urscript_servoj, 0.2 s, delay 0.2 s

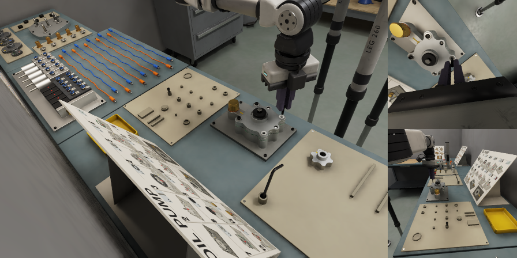R joints 33 95 -84 134 -82 90 -151, 525 193 95, -1 0 -100, -95 32 1, 9. Torso joints 578. Base. Camera 923 521 527, -28 -65 -71, -85 51 -13
servoj([0.5840, 1.6635, -1.4668, 2.3307, -1.4226, 1.5782, -2.6376])
rq_move(235)
set_torso([0.578])
set_base([0.000, 0.000, 0.0000])

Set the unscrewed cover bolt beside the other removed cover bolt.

servoj([0.5987, 1.6777, -1.4507, 2.3286, -1.4074, 1.5857, -2.5915])
rq_move(241)
